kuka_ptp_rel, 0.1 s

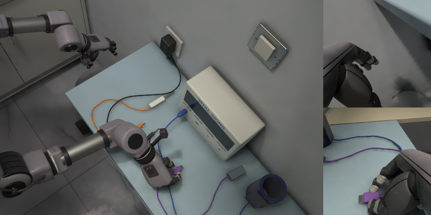R joints 13 17 68 -28 -67 133, 523 -544 834, 56 -16 -81, -38 -92 -9, 3, tips 12 32 124, 21 55 125, 5 44 70, -11 40 62, -27 38 56. L joints 30 -16 40 153 36 -160, 596 -13 734, 0 0 -100, -100 0 0, 96, tips 15 12 123, 26 -105 124, 5 -106 125, -16 -106 122, -40 -102 103. Torso joints 516. Camera 270 -651 1855, 31 27 -91, 79 -61 9

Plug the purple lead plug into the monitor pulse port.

R: GRIP(0.0)
R: SET_index({index_x 0.0, index_y -1.1, index_z -0.1})
R: SET_middle({middle_x 0.0, middle_y 0.1, middle_z -2.4})
R: SET_ring({ring_x -0.1, ring_y 0.0, ring_z -2.4})
